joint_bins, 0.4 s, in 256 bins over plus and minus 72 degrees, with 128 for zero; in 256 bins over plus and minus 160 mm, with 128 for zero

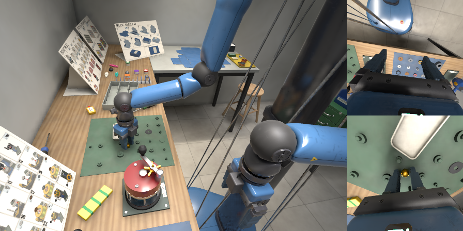R joints -2 2 76 0 -78 -133, 431 -203 18, 0 0 -100, -71 -71 0, 30. L joints -10 -47 141 0 -94 10, 159 202 192, 0 0 -100, 0 100 0, 94. Torso joints 845. Base. Camera 407 399 645, -22 -76 -61, -97 21 9

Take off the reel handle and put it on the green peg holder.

127 125 145 128 114 137 81 128 128 128 128 128 128 255 128 128 128 128
